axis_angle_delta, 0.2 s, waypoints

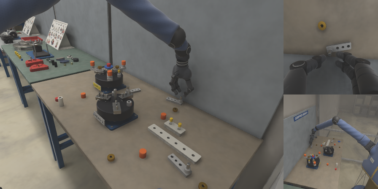R 789 -904 79, 20 -10 -97, 46 89 0, 27, tips 0 -25 177, 15 24 178, -15 24 178. Base. Camera -134 -968 540, 83 27 -48, 34 -94 5

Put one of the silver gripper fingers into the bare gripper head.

position: 0.2 -0.4 -1.2; rotation: -0.02 -1.00 -0.01 0.9; gripper: 1.7; thumb: 0.0 0.5 0.0; index: 0.0 -0.5 0.0; middle: 0.0 -0.5 0.0
base: 0.0 0.0 0.0
